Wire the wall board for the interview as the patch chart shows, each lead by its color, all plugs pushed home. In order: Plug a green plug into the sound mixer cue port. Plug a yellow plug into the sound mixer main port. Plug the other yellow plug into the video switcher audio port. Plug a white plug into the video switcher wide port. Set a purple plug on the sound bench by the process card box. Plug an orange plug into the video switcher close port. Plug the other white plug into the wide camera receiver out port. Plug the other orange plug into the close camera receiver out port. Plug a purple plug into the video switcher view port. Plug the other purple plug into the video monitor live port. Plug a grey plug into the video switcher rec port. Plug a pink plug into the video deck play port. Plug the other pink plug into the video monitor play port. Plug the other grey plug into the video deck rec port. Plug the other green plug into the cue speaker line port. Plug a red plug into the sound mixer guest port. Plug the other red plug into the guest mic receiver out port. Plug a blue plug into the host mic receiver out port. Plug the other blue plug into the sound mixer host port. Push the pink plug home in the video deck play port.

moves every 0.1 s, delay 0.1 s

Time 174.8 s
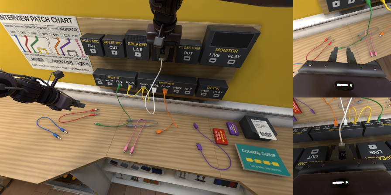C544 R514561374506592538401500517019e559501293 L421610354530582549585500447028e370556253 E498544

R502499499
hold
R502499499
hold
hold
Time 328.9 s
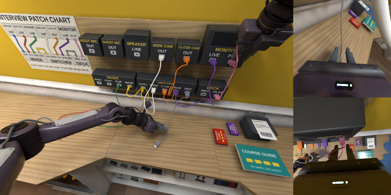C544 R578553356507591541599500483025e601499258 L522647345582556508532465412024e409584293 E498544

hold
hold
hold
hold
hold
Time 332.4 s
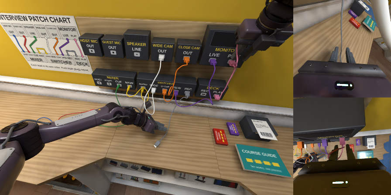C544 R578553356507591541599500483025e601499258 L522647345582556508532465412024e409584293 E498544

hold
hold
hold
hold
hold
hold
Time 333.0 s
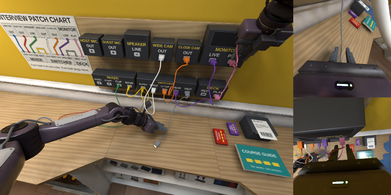C544 R578553356507591541599500483025e601499258 L522647345582556508532465412024e409584293 E498544

hold
hold
hold
hold
hold
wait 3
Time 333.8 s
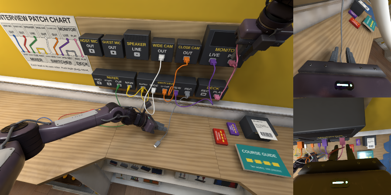C544 R578553356507591541599500483025e601499258 L522647345582556508532465412024e409584293 E498544

hold
hold
hold
hold
hold
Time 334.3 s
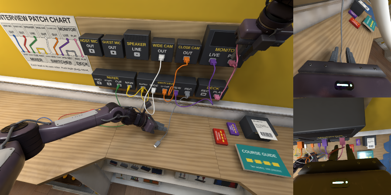C544 R578553356507591541599500483025e601499258 L522647345582556508532465412024e409584293 E498544

hold
hold
hold
hold
hold
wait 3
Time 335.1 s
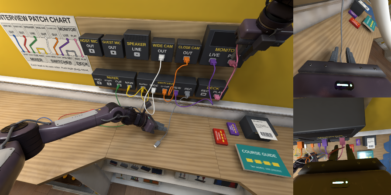C544 R578553356507591541599500483025e601499258 L522647345582556508532465412024e409584293 E498544

R499499497
R499500495
R500500494
R500500493
R500501493
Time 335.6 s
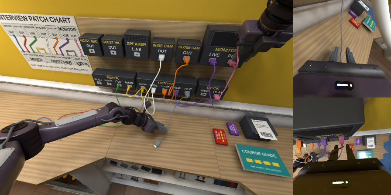C544 R578553355507591542599500483025e602499257 L522647345582556508532465412024e409584293 E498544

R500501493
R500500494
R501500494
R502500494
R503500495
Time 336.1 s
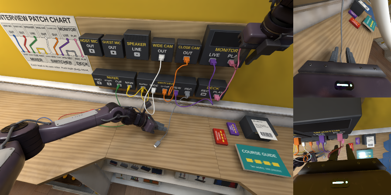C544 R579554352507591542599500483025e604500255 L522647345582556508532465412024e409584293 E498544

R504499496
R505499497
R505499497
R505500497
R505499497
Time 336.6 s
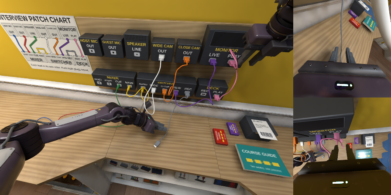C544 R582555351507591542599500483025e606501254 L522647345582556508532465412024e409584293 E498544

R504499497
R504499497
R504500498e499498499
R505499498
R504499497e498498498
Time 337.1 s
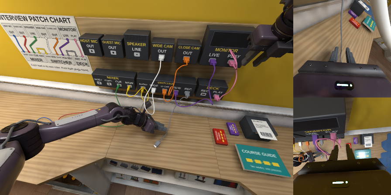C544 R585555350507591541599500483025e607502252 L522647345582556508532465412024e409584293 E498544

R504499497
R504499497
R505499497
R505499497
hold
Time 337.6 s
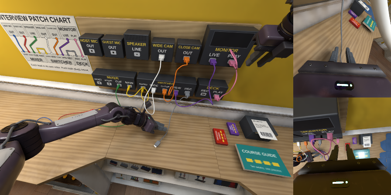C544 R589555350507591541599500483025e607502250 L522647345582556508532465412024e409584293 E498544

R500499498
hold
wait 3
R500498498
hold
R499499498
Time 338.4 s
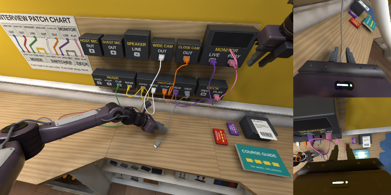C544 R589555349507591542599500483025e608502250 L522647345582556508532465412024e409584293 E498544

hold
hold
L503502499
L506504499500500500503
L507505499
L507504500500500500497
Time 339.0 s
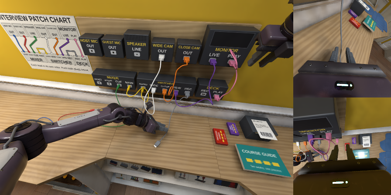C544 R589555349507591542599500483025e608502250 L524648345582556508532465412024e411585293 E498544

L507504499
L506504500500500499496
L507505500
L507504499
L504502499
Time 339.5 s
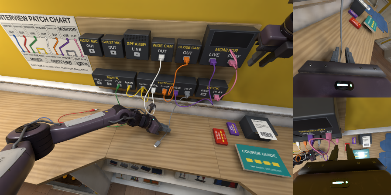C544 R589555349507591542599500483025e608502250 L528651346583556507532464412020e415587294 E498544

hold
hold
hold
hold
L499500499500500500480
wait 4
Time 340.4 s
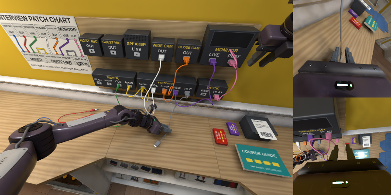C544 R589555349507591542599500483025e608502250 L529652346583556507532464412020e416588295 E498544

hold
hold
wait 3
R499501496500501501500 L499498497
R500504493501502503504 L499498496
R500506490501504504500e504503492 L500497494
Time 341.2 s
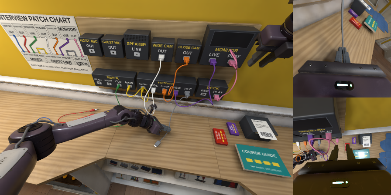C544 R589555349507591541599500483025e608503249 L529652345583556507532464412002e416587294 E498544

R501508488501506505500e502500490 L501497492
R500509488501507505500 L501497492
R500510488501507505505e507507492 L500497492
R501511489501506505500 L500497493
R501511489500506505497 L500497493
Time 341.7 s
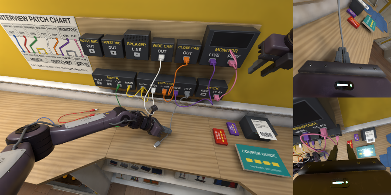C544 R590560344503590543596510472030e612506243 L530651342583556507532464412002e414588294 E498544

R501510488500506505500e507509492 L501497492
R501509487501507505508e504506488 L500497493
R501509487501507506500 L500496493
R501510487501506506500 L500496493
R501511488501506505500e506510490 L500497492
